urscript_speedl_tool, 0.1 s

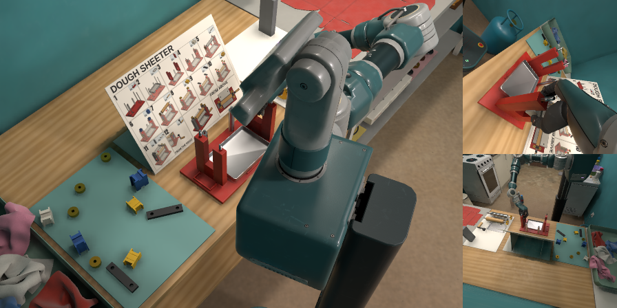R 91 1086 999, -27 93 23, -67 -1 -74, 22, tips 15 27 124, 24 64 125, 7 65 125, -10 43 56, -22 42 51. Base. Camera 1220, 0 80 60, 100 0 0

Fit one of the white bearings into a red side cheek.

speedl(in_tool([0.004, 0.001, 0.019, 0.00, 0.00, 0.00]), a=5)
rq_move(235)
set_thumb([0.000, 0.000, 0.000])
set_index([0.000, 0.000, 0.000])
set_middle([0.000, 0.000, 0.000])
set_ring([0.000, 0.000, 0.000])
set_little([0.000, 0.000, 0.000])
set_base([0.000, 0.000, 0.00])
